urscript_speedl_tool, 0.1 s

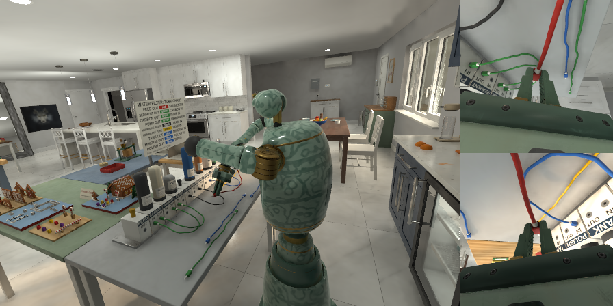R 4 515 1435, -10 86 49, -98 0 -20, 13. L -116 515 1055, -38 87 -31, 63 0 -77, 13. Base. Camera 654, -2 27 96, 100 8 0

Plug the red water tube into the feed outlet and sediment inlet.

speedl(in_tool([0.105, 0.187, -0.083, -0.30, -0.01, -0.55]), a=5) # right
rq_move(255) # right
speedl(in_tool([-0.130, 0.006, 0.044, 0.32, -0.08, 0.61]), a=5) # left
rq_move(255) # left
set_base([0.000, 0.000, 0.00])
